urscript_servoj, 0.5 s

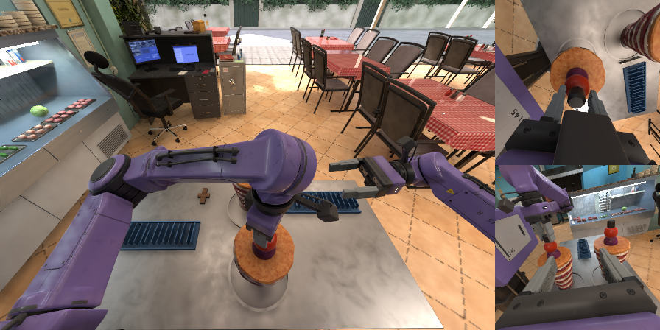R joints 160 94 23 112 10 -85 122, 416 -244 386, -1 99 -17, 100 1 0, 80. L joints 94 9 113 114 -21 -142 -136, 290 -41 360, 0 0 -100, 87 -49 0, 44. Torso joints 782. Base. Head 0 45. Camera 132 0 721, 71 0 -70, 0 -100 0
servoj([2.7957, 1.6381, 0.3957, 1.9475, 0.1830, -1.4789, 2.1297]) # right
rq_move(37) # right
servoj([1.6361, 0.1589, 1.9743, 1.9911, -0.3715, -2.4738, -2.3786]) # left
rq_move(136) # left
set_torso([0.782])
set_base([0.000, 0.000, 0.0000])
set_head([0.0021, 0.7811])

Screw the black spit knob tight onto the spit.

servoj([2.7932, 1.6408, 0.3929, 1.9481, 0.1799, -1.4784, 2.1250]) # right
servoj([1.8319, 0.2212, 1.8243, 1.9912, -0.4500, -2.1697, -1.7650]) # left
set_torso([0.784])
set_base([0.000, 0.000, -0.0003])
